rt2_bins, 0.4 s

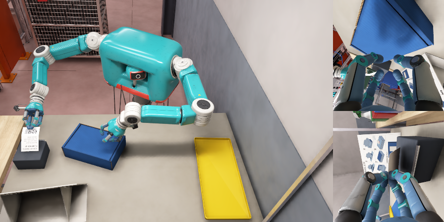R 609 -253 141, 83 49 -26, -52 52 -68, 0, tips 0 -7 123, 6 0 123, 0 7 123, -7 0 123. L 501 99 163, 18 -55 -81, -4 82 -57, 30, tips 0 22 123, 22 0 123, 0 -22 123, -21 0 123. Base. Camera 1076 605 1061, -67 -26 -70, -43 90 7

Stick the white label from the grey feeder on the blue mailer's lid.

0 99 171 141 128 128 112 255 128 128 128 128 128 128 128 128 128 128 128 128 128 128 128 128 128 128 194 128 128 128 128 128 128 128 128 128 128 128 128 128 128 128
